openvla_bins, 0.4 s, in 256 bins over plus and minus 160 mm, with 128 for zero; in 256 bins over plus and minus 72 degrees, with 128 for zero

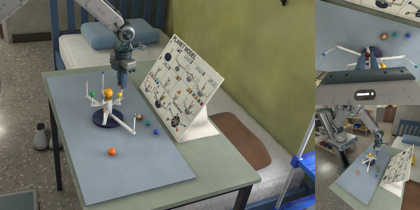R -142 -85 1400, -9 83 55, 65 47 -59, 14. Base. Camera 865, 9 -83 -56

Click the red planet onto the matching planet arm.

128 128 128 128 128 128 61 128 128 128
